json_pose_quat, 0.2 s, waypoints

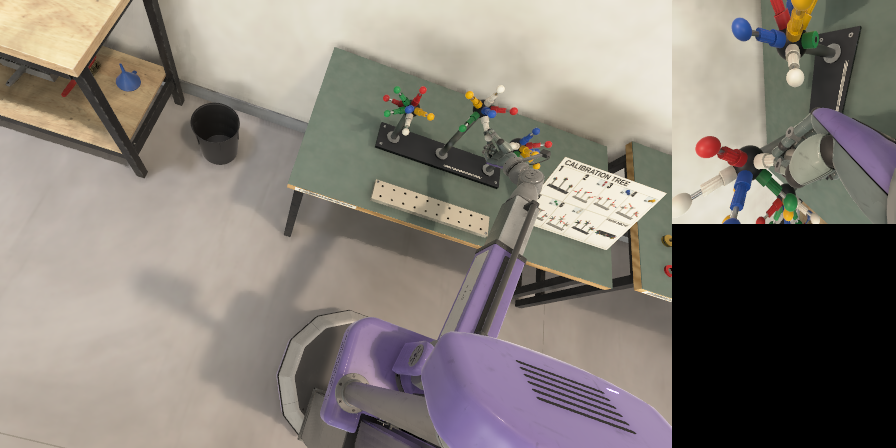R 852 -33 1024, 63 77 10, 43 -24 -87, 0, tips 15 42 121, 24 51 120, 6 61 124, -8 29 63, -17 31 56. Base. Camera -45 424 1960, 38 -7 -92, 31 -93 20
{"arm": {"position": [0.852, -0.033, 1.024], "rotation": [0.614, -0.668, 0.060, -0.416], "gripper": 0.000, "thumb": [0.015, 0.042, 0.121], "index": [0.024, 0.051, 0.120], "middle": [0.006, 0.061, 0.124], "ring": [-0.008, 0.029, 0.063], "little": [-0.017, 0.031, 0.056]}, "base": [0.000, 0.000, 0.000]}

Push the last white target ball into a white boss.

{"arm": {"position": [0.851, -0.032, 1.023], "rotation": [0.616, -0.665, 0.061, -0.418], "thumb": [0.014, 0.040, 0.121], "index": [0.023, 0.051, 0.120], "middle": [0.005, 0.060, 0.123], "ring": [-0.008, 0.029, 0.064], "little": [-0.016, 0.031, 0.057]}}
